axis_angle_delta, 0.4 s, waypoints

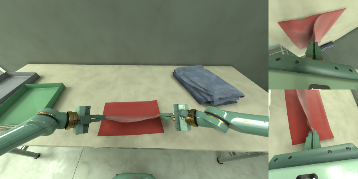R 402 -147 878, 39 67 -63, 85 0 53, 2. L 392 164 877, 39 -67 -63, 85 0 53, 3. Base. Head 0 46. Camera 175 0 1307, 70 0 -72, 0 -100 0

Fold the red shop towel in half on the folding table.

right position: -1.4 0.0 -2.5; rotation: -0.75 -0.38 0.54 0.1; gripper: 0.0
left position: -1.6 0.0 -2.4; gripper: 0.5
base: 0.0 0.0 0.0
head: 0.0 0.1
